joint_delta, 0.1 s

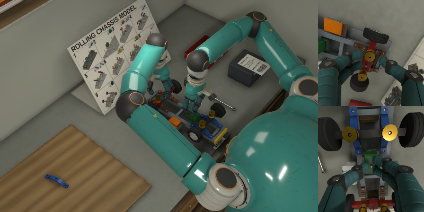R joints 117 53 -70 119 103 -91 -3, 390 -53 110, 0 1 -100, -8 100 1, 6, tips 0 -12 146, 12 11 147, -12 11 147. L joints 131 37 -90 77 -68 86 86, 531 -11 131, 0 0 -100, 94 35 0, 31, tips 0 24 145, 12 -23 146, -12 -23 146. Torso joints 408. Base. Camera -257 808 1315, 46 -49 -74, -73 -68 -1

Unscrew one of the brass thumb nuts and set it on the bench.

R498500497501496500500501t500500500i500500501m500500500 L492500509500491505417501t500500500i500500500m500500500 B500500500
